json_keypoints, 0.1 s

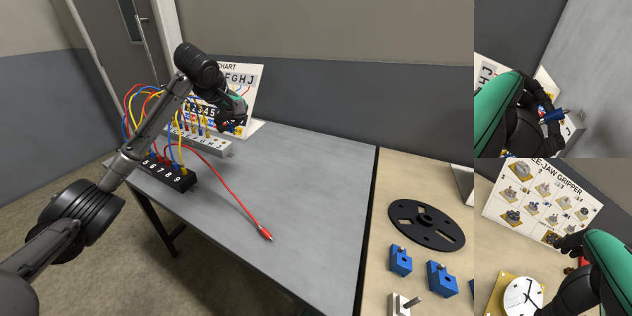R 297 -501 347, 1 0 -100, 86 -51 1, 96, tips 15 -12 123, 21 106 124, 4 106 125, -13 107 122, -28 104 102. L 613 175 165, 19 32 -93, -84 54 1, 1, tips 17 -35 105, 18 -57 108, 6 -45 63, -10 -42 56, -22 -41 51. Base. Head 15 26. Camera 183 24 412, 76 24 -61, 26 -97 -6
{"right": {"points": [295.7, -500.5, 466.6, 246.8, -471.1, 346.1, 346.7, -530.0, 347.1], "thumb": [15.0, -12.1, 123.1], "index": [21.1, 105.7, 124.2], "middle": [4.0, 106.3, 125.3], "ring": [-12.5, 106.7, 121.6], "little": [-28.1, 104.4, 102.2]}, "left": {"points": [589.6, 137.3, 276.6, 604.0, 181.0, 165.2, 622.0, 169.6, 165.1], "thumb": [17.5, -34.7, 105.4], "index": [18.4, -57.4, 107.8], "middle": [6.4, -44.7, 62.9], "ring": [-10.1, -41.9, 56.1], "little": [-21.7, -41.5, 50.7]}, "base": [0.0, 0.0, 0.000], "head": [0.264, 0.451]}

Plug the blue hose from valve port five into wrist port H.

{"right": {"points": [295.5, -500.4, 466.7, 246.6, -471.0, 346.2, 346.6, -529.9, 347.1]}, "left": {"points": [620.6, 147.9, 261.7, 652.0, 210.9, 164.0, 668.5, 199.5, 164.0], "thumb": [20.4, -55.1, 92.9], "index": [23.4, -36.9, 93.3], "middle": [6.4, -44.1, 63.4], "ring": [-10.1, -42.9, 55.7], "little": [-21.2, -41.3, 50.5]}, "head": [0.264, 0.453]}
